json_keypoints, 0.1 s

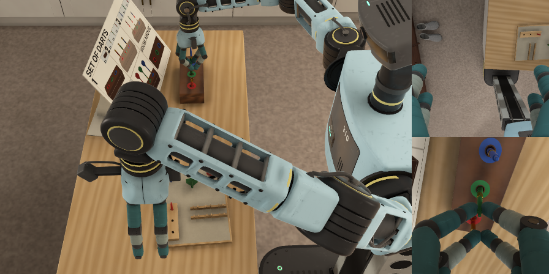R 444 -522 116, -3 8 -100, -97 -24 1, 1, tips 18 -9 131, 19 8 131, -19 7 130, -19 -6 130. L 502 268 525, 0 0 -100, 0 -100 0, 112, tips 19 66 131, 19 -66 131, -19 -66 131, -19 66 131. Base. Camera 423 666 1194, -1 -63 -78, -100 3 -1
{"right": {"points": [447.4, -531.5, 235.3, 454.6, -519.2, 115.7, 433.7, -524.4, 115.8], "thumb": [18.1, -9.4, 130.6], "index": [18.6, 8.3, 130.6], "middle": [-18.6, 6.6, 130.4], "ring": [-18.6, -6.0, 130.3]}, "left": {"points": [501.8, 267.5, 645.4, 501.6, 201.7, 525.4, 501.6, 333.4, 525.5], "thumb": [18.6, 66.1, 131.0], "index": [18.6, -66.1, 131.0], "middle": [-18.6, -66.1, 131.0], "ring": [-18.6, 66.1, 131.0]}, "base": [0.0, 0.0, 0.000]}

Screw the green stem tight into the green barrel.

{"right": {"points": [451.6, -532.3, 234.3, 463.7, -526.0, 114.7, 445.0, -518.9, 114.9], "thumb": [18.2, -6.0, 129.4], "index": [18.6, 2.6, 128.5], "middle": [-18.6, 2.3, 128.2], "ring": [-18.6, -1.8, 128.2]}, "left": {"points": [501.8, 267.4, 645.6, 501.6, 201.4, 525.6, 501.6, 333.1, 525.5]}, "base": [-0.1, 0.0, 0.000]}
